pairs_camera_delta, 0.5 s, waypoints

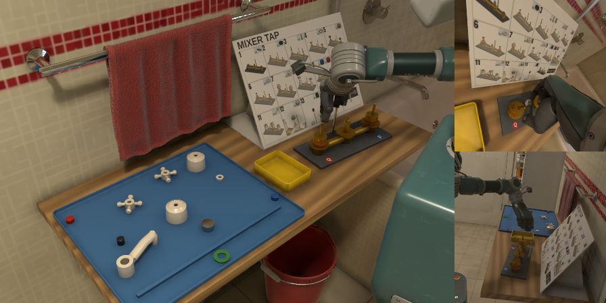R 245 -86 1138, -4 81 58, 13 -57 81, 6, tips 18 31 107, 18 60 108, 6 45 64, -10 42 58, -21 41 52. Base. Camera 698, 1 -82 -57

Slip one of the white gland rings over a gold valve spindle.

position x=+1 y=+13 z=+10 rotation rx=+0.1 ry=+0.1 rz=+0.0 grip=-6 thumb thumb_x=-1 thumb_y=+2 thumb_z=-2 index index_x=+2 index_y=-5 index_z=-3 middle middle_x=+0 middle_y=+0 middle_z=+0 ring ring_x=+0 ring_y=-1 ring_z=+1 little little_x=+0 little_y=+0 little_z=+0 | base forward=+0 left=+0 turn_left=+0.0
